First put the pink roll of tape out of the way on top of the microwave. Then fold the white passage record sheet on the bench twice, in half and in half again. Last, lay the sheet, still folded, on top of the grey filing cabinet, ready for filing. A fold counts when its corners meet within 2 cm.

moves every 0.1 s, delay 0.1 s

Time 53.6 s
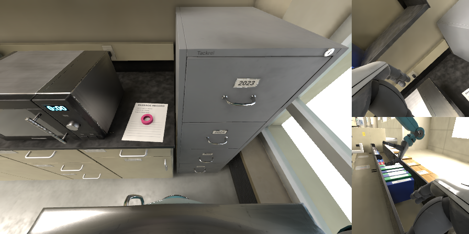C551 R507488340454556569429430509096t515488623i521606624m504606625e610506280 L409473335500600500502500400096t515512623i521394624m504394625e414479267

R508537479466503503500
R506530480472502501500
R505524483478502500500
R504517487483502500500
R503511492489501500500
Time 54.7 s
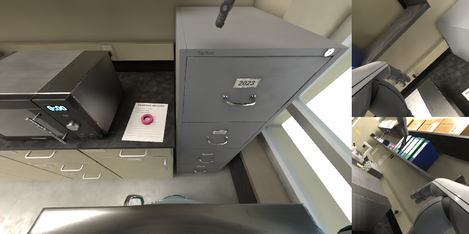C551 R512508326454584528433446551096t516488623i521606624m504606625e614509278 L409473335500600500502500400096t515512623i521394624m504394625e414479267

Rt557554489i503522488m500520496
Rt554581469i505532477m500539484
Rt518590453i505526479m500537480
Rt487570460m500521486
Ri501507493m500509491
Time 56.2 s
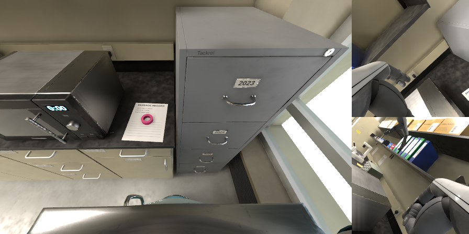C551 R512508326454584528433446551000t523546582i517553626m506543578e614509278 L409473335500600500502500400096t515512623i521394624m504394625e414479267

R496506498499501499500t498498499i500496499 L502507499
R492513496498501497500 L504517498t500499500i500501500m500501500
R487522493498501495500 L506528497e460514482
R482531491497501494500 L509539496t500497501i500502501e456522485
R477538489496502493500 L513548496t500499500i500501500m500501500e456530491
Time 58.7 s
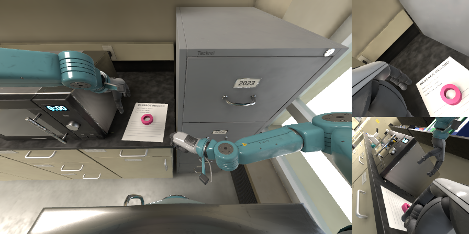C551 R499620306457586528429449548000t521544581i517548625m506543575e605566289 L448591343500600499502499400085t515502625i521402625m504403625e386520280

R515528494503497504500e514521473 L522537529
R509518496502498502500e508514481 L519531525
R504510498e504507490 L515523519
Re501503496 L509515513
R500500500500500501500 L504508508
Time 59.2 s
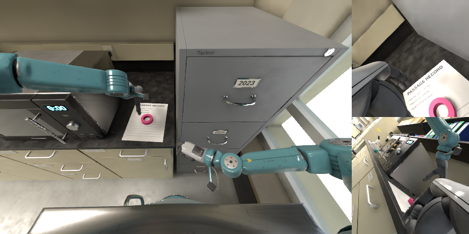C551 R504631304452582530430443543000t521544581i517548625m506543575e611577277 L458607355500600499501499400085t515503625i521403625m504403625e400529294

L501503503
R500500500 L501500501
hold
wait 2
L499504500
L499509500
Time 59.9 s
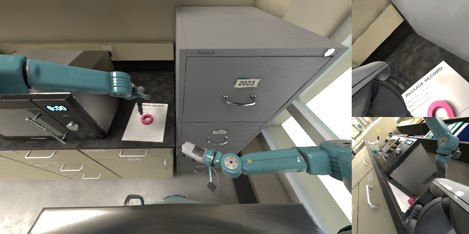C551 R504631304451582530430443543000t521544581i517548625m506543575e612577276 L459609357500600500502500400085t515503625i521403625m504403625e402530296

L499518499
L500526499e504514504
L500532499e506518505
L500535499e507520505
L500534499e507520504
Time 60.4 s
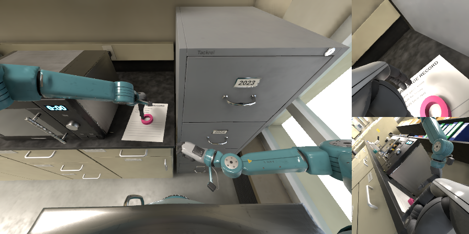C551 R504631304451582530430443543000t521544581i517548625m506543575e612577276 L459619356500600500502500400085t515503625i521403625m504403625e404536297

L500529499
L500521500
L500513500
L500506500
hold
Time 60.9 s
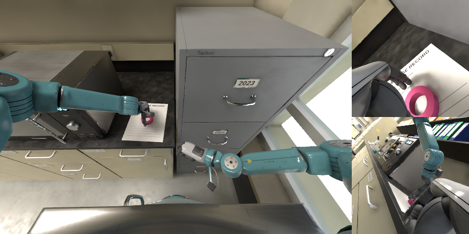C551 R504631304451582530430443543000t521544581i517548625m506543575e612577276 L459633356500600500502500400085t515503625i521403625m504403625e407545299

hold
hold
L500502500
L500504500
L500506500
L500506500
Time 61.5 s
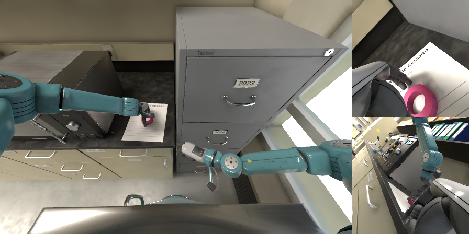C551 R504631304451582530430443543000t521544581i517548625m506543575e612577276 L458635356500600500502500400085t515503625i521403625m504403625e407546299

L500506500
L500506500
L500506500
L500500500
hold
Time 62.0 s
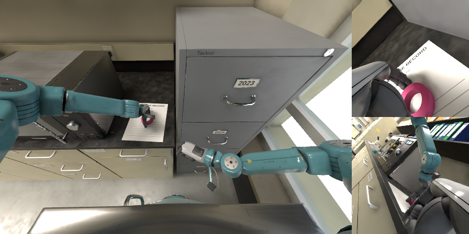C551 R504631304451582530430443543000t521544581i517548625m506543575e612577276 L459636356500600500502500400085t515503625i521403625m504403625e407548299

hold
hold
hold
hold
L500499500
L500498500t500499500i500503500m500503500
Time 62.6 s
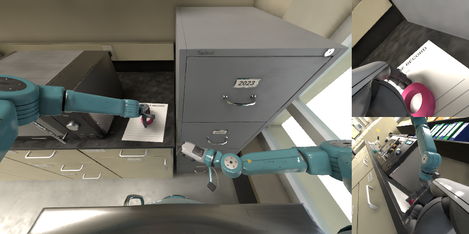C551 R504631304451582530430443543000t521544581i517548625m506543575e612577276 L459636356500600500502500400086t515503625i521403625m504402625e407548299

Lt500493500i500509500m500509500
Lt500489500i500512500m500512500
Lt500490499i501512500m500512500
Lt500490499i501512500m500512500
Lt500499500i500501500m500502500
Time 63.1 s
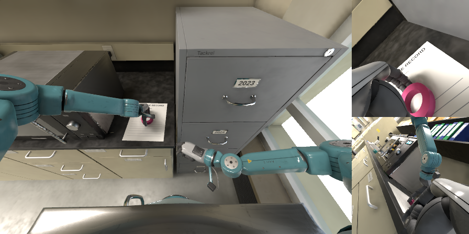C551 R504631304451582530430443543000t521544581i517548625m506543575e612577276 L459636356500600500502500400064t515494624i521415625m504415625e407547299

Lt500498500i499502500m500498500
Lt500493501i499504500m500498500
Lt501489500i500506500m500501500
Lt501490500
Lt501490500i500509500m500503500
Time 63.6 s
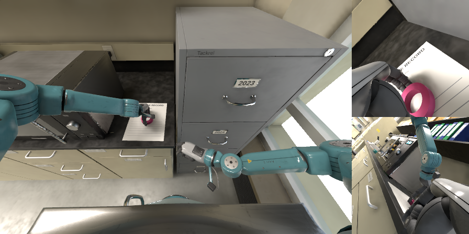C551 R504631304451582530430443543000t521544581i517548625m506543575e612577276 L459636356500600500502500400061t515492625i521415625m504417625e407547299

Lt500490500i500510500m500504500
hold
L500499499
L500495499
L500489500t501488499i499508499m500502499
L500479500
L499470500
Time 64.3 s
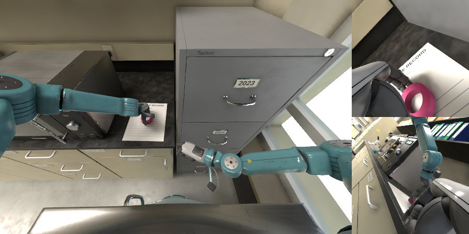C551 R504631304451582530430443543000t521544581i517548625m506543575e612577276 L459633356500600500502500400060t515493625i521416626m504418625e406546298

L496462500e490475495
L494457499e489470493
L492452499e487469490
L490449499e486470488
L489448499e487471486
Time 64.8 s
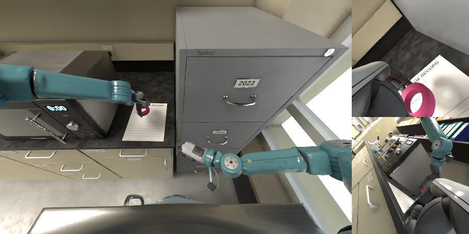C551 R504631304451582530430443543000t521544581i517548625m506543575e612577276 L456613356500600500502500400060t515492624i521416625m504418625e401533295

L489448498e488472485
L489448498e489473484
L489447499e489476483
L486447499e490479483
L483449499e489480481
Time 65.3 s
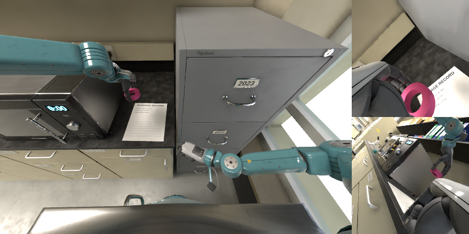C551 R504631304451582530430443543000t521544581i517548625m506543575e612577276 L450582355500600500501500400060t515492624i521416625m504418625e393517285

L479451498
L474454498
L467459498
L461465498
L455474498
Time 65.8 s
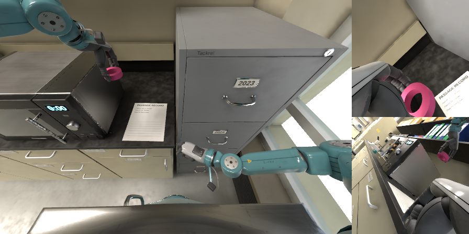C551 R504631304451582530430443543000t521544581i517548625m506543575e611577276 L438560354500600500502500400060t515492624i521416625m504418625e387512276

L450482498e482505477
L447490498
L447496498
L447499498
L447501498
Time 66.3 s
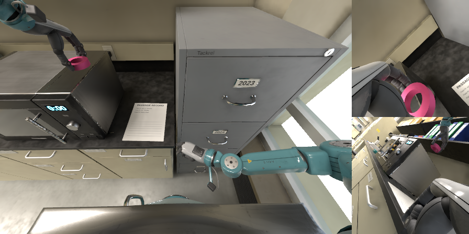C551 R504631304451582530430443543000t521544581i517548625m506543575e612577276 L409551353500600500501500400060t515492624i521416625m504418625e376517263

L453505498
L462510498e492509487
L476517499e494508490
L488522500e496507494
L497522500
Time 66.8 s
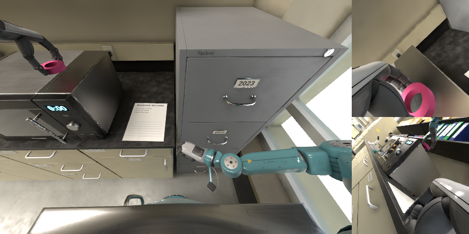C551 R504632304451582530430443543000t521544581i517548625m506543575e612577276 L389557352500600500501500400060t515492624i521416625m504418625e372523258

L500515500
L500507500
L500502500501500500500
hold
hold
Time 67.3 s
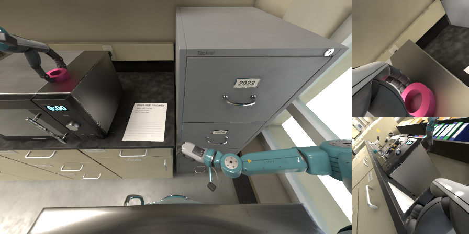C551 R504631304451582530430443543000t521544581i517548625m506543575e612577276 L389562352500600500502500400060t515492624i521416625m504418625e372524258

hold
L500502500
L500505500
L500506500
L500506500
L500500500
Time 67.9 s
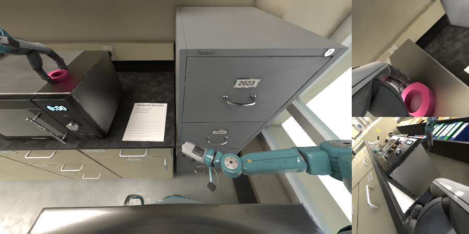C551 R504631304451582530430443543000t521544581i517548625m506543575e612577276 L389564352500600501502501400060t515492624i521416625m504418625e371525257

hold
hold
hold
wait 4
L500499500t500491500i500507500m500502500
Lt500497500i500503500m500501500
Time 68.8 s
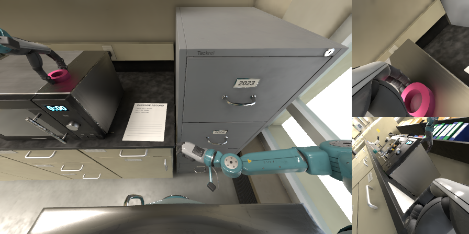C551 R504631304451582530430443543000t521544581i517548625m506543575e612577276 L389563352500600501502501400060t515492624i521416625m504418625e371525257

Lt500501500i500499500m500499500
Lt500501500i500499500m500499500
Lt500501500i500498500m500498500
Lt500502500i500498500m500497500
Lt500505500i500495500m500493500
Lt500506500i500494500m500492500
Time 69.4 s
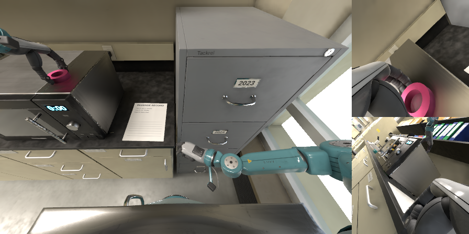C551 R504631304451582530430443543000t521544581i517548625m506543575e612577276 L389563352500600501502501400065t515494624i521413625m504416625e371525257

Lt500504500
Lt500501500
L500499500t500501500i500498500m500498500
L500492500t500502500i500497500m500497500
L500483500t500501500i500499500m500498500
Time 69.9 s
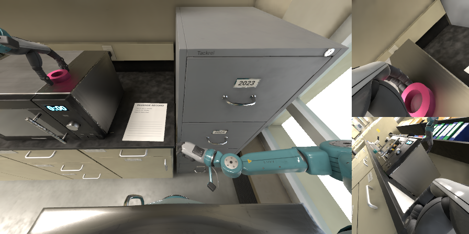C551 R504631304451582530430443543000t521544581i517548625m506543575e612577276 L389563352500600501502501400077t515500624i521407625m504408625e372524257

L500473500t500504500i500496500m500495500
L500468500t500503500
L500477500m500497500
hold
L500499500
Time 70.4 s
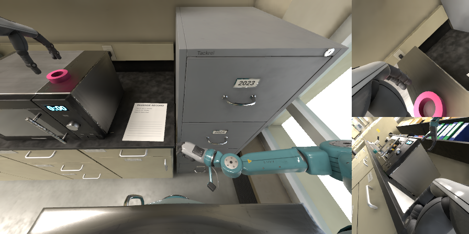C551 R504631304451582530430443543000t521544581i517548625m506543575e611577276 L389551352500600501502501400086t515504624i521402625m504403625e373521259

L500500500
hold
Lt500501500i499499500m500505500
Lt500503500i497497500m500521494
Lt500506499i495494499m501544476
Lt500507499i495494498m502547460
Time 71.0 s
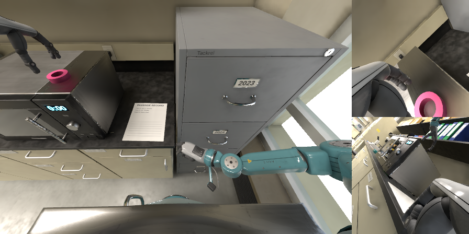C551 R504631304451582530430443543000t521544581i517548625m506543575e612577276 L389551352500600501502501400083t515506624i520400625m504416622e373521259

Lm502531457
hold
hold
Li500499500m500501496
hold
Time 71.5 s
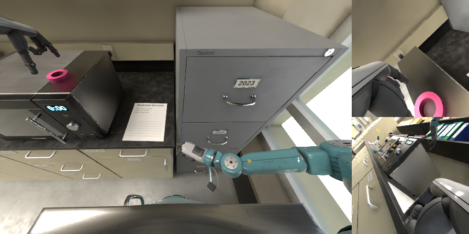C551 R504631304451582530430443543000t521544581i517548625m506543575e612577276 L389551352500600501502501400071t515512623i515395623m506456576e373521259

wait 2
L501500500t500498501i500503501
L505500500
L510500501i500504502
L520499501t500497501
L530498502t500497501i500505501e506490507
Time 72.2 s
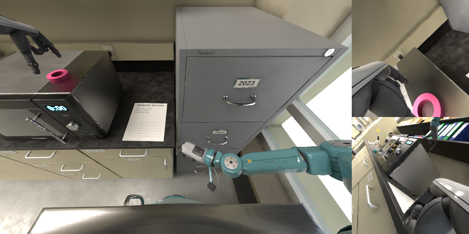C551 R504631304451582530430443543000t521544581i517548625m506543575e612577276 L391551352500600501502501400069t515510624i515397624m506456575e373521259

L541498502499501500500i500503501
L549497503t500495501i500504501m500500498
L552498503500501500500t500496500i500499499m500500499
L552500503500501500500
L552504503500501500500t500498499i500500499m500500501e517486518
